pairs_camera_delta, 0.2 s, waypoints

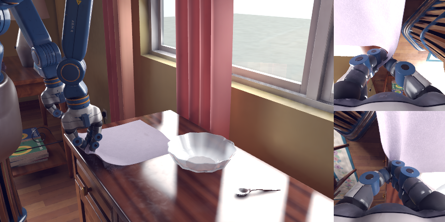R -228 92 906, 8 92 39, 85 -27 46, 0, tips 0 -5 115, 15 7 119, -16 9 119. L -356 17 1100, 12 90 42, -84 32 -44, 0, tips 0 -1 112, 17 -14 117, -15 -33 116. Camera 483, 0 -94 -35

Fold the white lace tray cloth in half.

R: position x=+0 y=+0 z=+0 rotation rx=+0.1 ry=-0.1 rz=+0.0 thumb thumb_x=+0 thumb_y=+5 thumb_z=-3 index index_x=+0 index_y=-5 index_z=-3 middle middle_x=+1 middle_y=-6 middle_z=-4 | L: position x=+0 y=+0 z=+0 rotation rx=+0.1 ry=+0.0 rz=+0.0 thumb thumb_x=+0 thumb_y=-2 thumb_z=-2 index index_x=-1 index_y=+5 index_z=-3 middle middle_x=+0 middle_y=+0 middle_z=+0
